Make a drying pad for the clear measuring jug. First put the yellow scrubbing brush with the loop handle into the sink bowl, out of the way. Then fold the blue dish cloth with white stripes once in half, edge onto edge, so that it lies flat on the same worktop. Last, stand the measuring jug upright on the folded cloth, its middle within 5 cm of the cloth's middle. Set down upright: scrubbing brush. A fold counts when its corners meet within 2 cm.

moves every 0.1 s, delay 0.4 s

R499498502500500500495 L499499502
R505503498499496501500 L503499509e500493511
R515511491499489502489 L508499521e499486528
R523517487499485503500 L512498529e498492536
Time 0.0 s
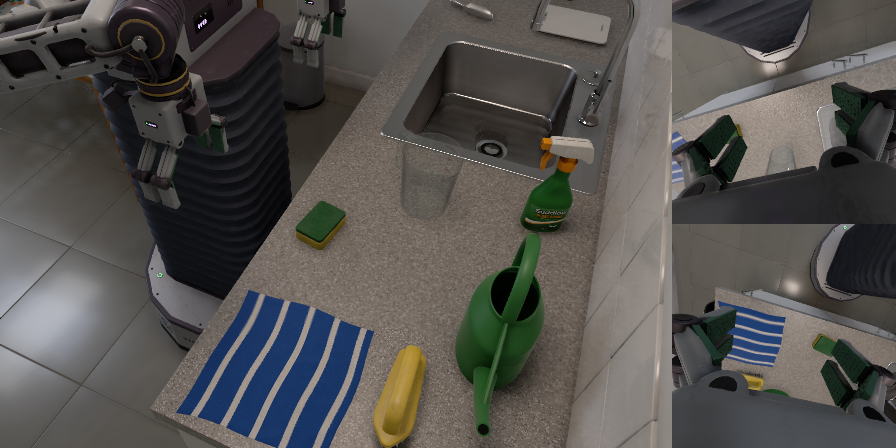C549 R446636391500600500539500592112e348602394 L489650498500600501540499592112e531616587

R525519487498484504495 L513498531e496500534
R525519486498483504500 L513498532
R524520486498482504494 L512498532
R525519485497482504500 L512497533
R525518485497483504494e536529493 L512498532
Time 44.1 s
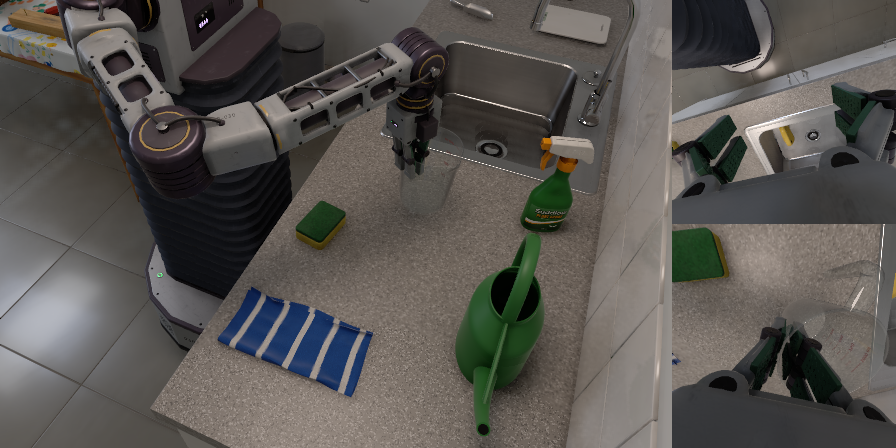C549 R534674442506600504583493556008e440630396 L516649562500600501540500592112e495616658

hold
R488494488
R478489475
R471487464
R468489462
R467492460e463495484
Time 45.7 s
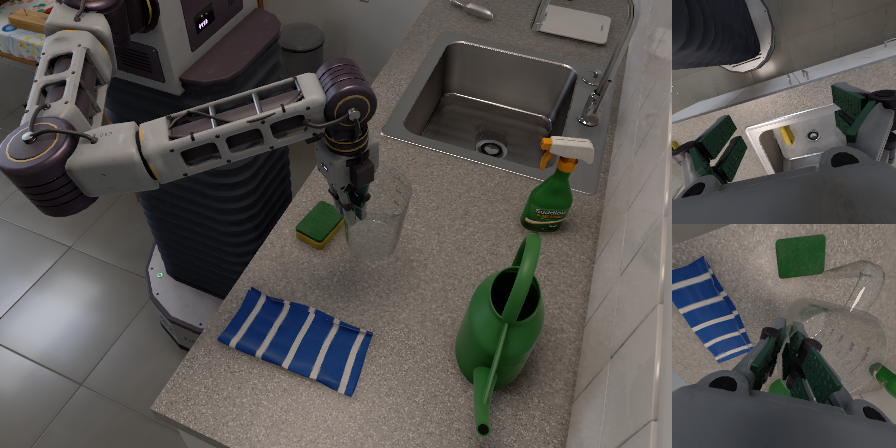C549 R503666402506600504583493556008e401625382 L516649562500600500540500592112e495616658

R469498462
R469499462
R470502465
R474508470
R479515475
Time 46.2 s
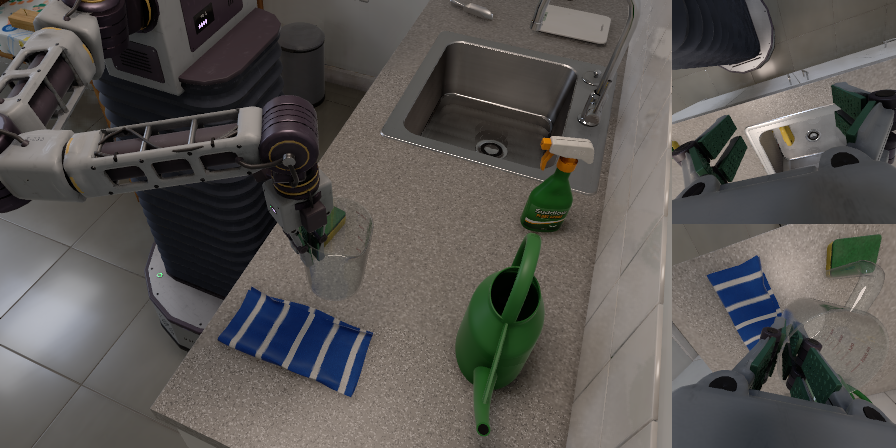C549 R486666380506600504583493556008e383622381 L516649562500600501540500592112e495616658

R486520484
R492520491
R496518497
R497513500
R498506501
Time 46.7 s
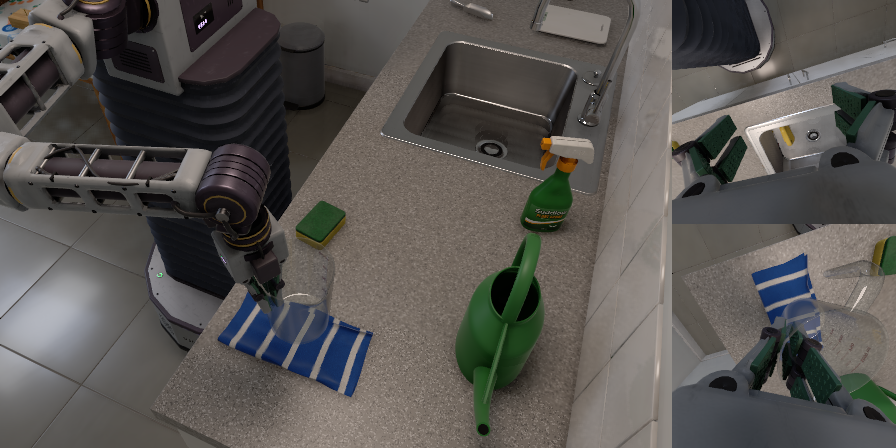C549 R472670362506600504583493556008e371620383 L516649562500600501540500592112e495616657

R499500501
hold
hold
hold
hold
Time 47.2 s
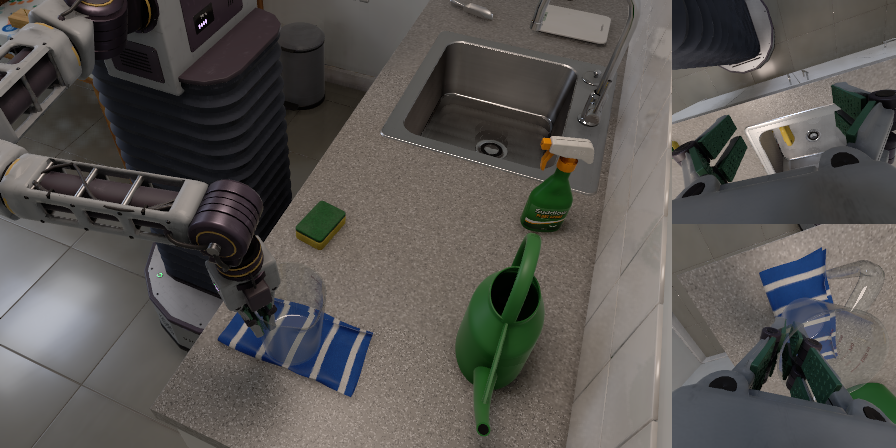C549 R470680359506600504583493556008e369621384 L516649562500600501540500592112e496616657

R500498502
R500497503
hold
hold
R500498501
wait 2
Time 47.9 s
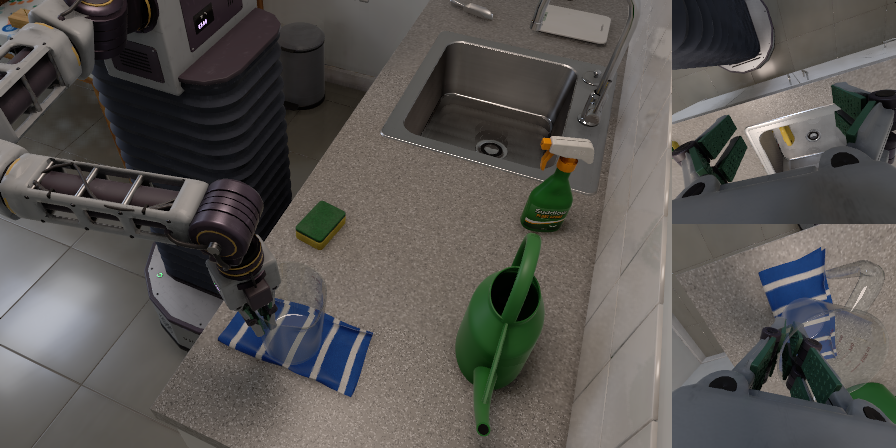C549 R470680359506600504583493556008e369621384 L516649562500600501540500592112e496616657

R499499501
R499500501500500500529
hold
hold
hold
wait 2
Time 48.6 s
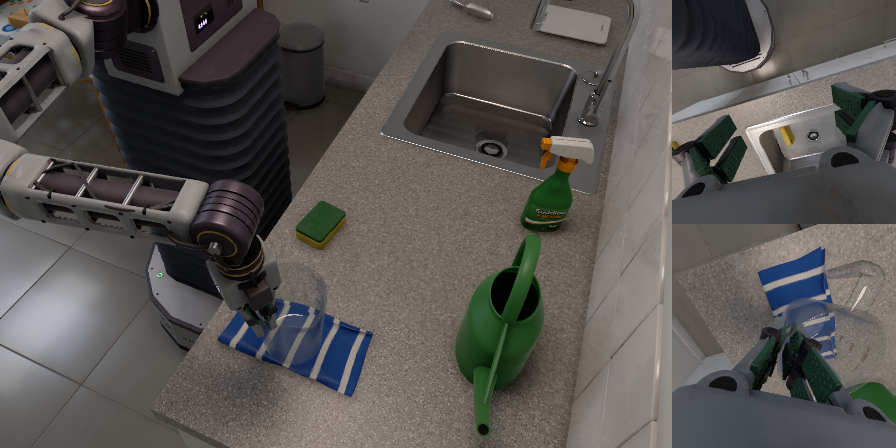C549 R470680359506600504583493556012e369621384 L516649562500600501540500592112e496616657

R499490502
R499476502
R497462504
R494455509
R488456518500500500528
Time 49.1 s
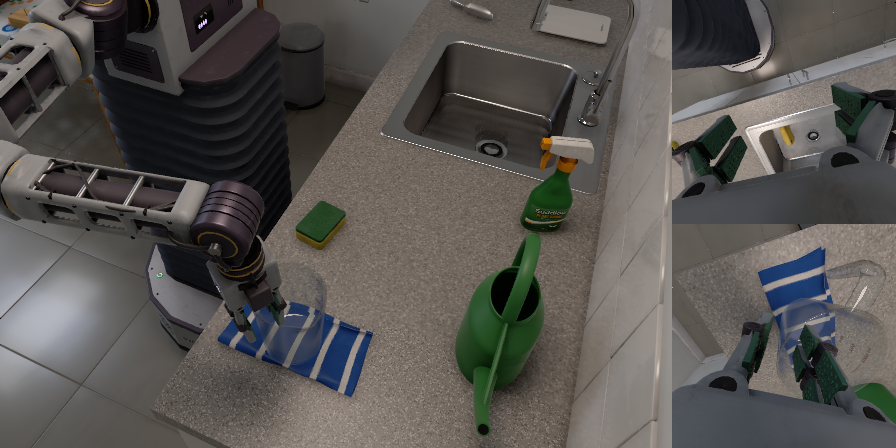C549 R470680359505600504583493556037e369621384 L516649562500600501540500592112e496616657

R480466529
R476475535501500500540
R476481534501500500536
R478485532501500500537
R481488528e485498506
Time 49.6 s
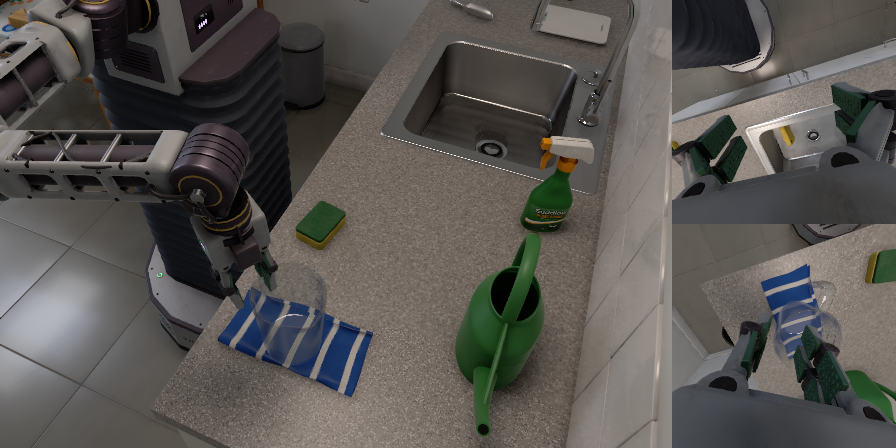C549 R467660364506600503583493556047e367618384 L516649562500600501540500592112e496616657

R486491520
R493495511
hold
R500499501500500501500
hold
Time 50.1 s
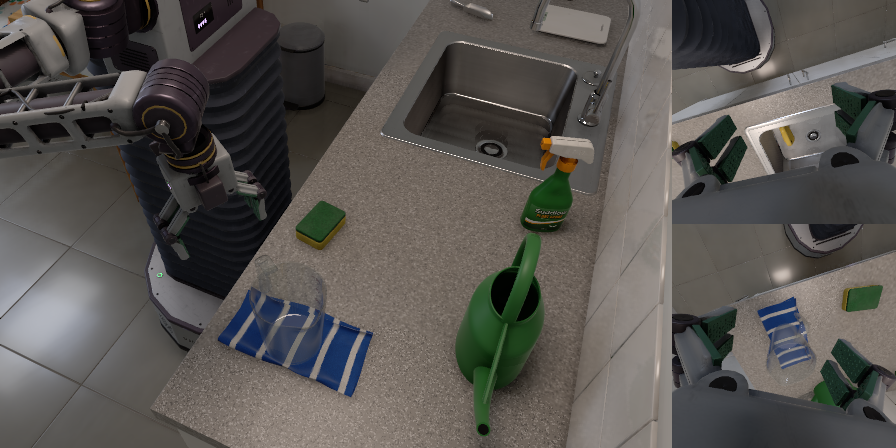C549 R455652380507600503583493556112e354615390 L516649562500600501540500592112e496616657

hold
hold
hold
hold
hold
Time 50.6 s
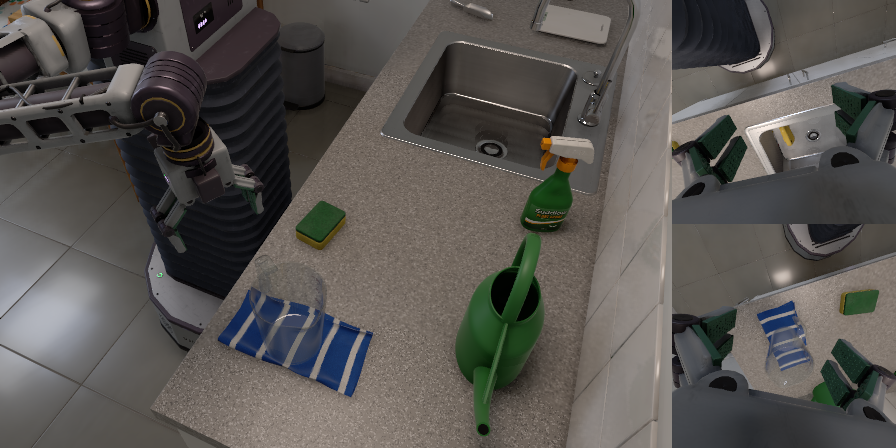C549 R455651382506600504583493556112e353615390 L516649562500600501540500592112e496616657

hold
hold
hold
hold
hold
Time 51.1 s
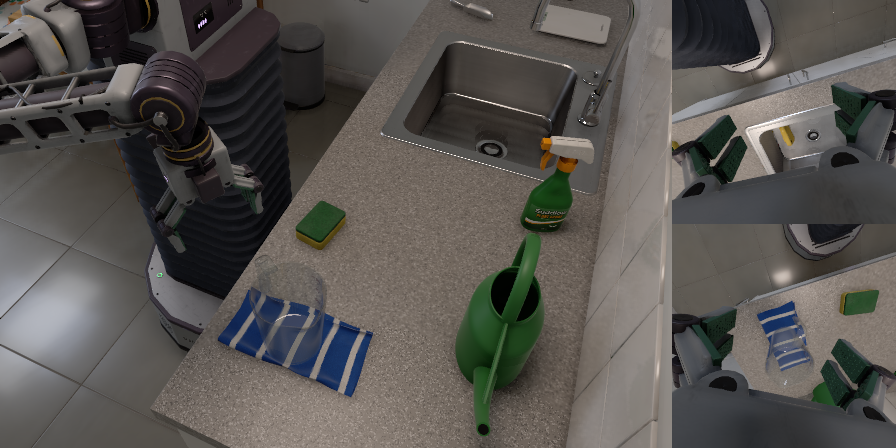C549 R455651382506600504583493556112e353615390 L516649562500600501540500592112e496616657

hold
hold
hold
hold
hold
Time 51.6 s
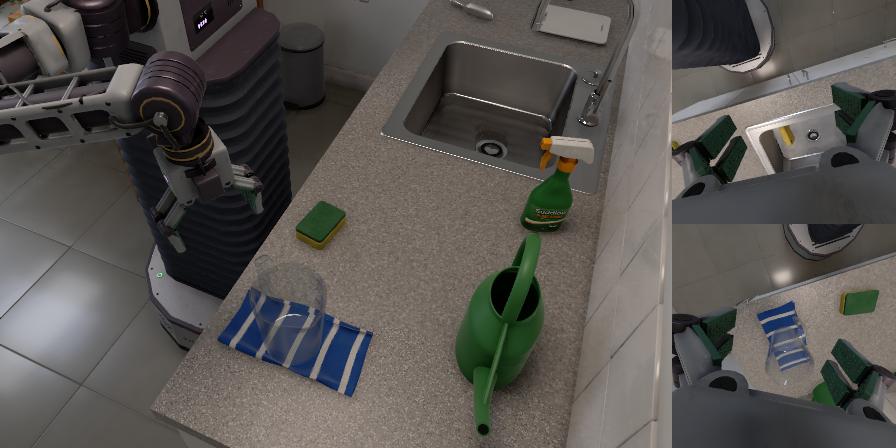C549 R455651382506600504583493556112e353615390 L516649562500600501540500592112e496616657

done
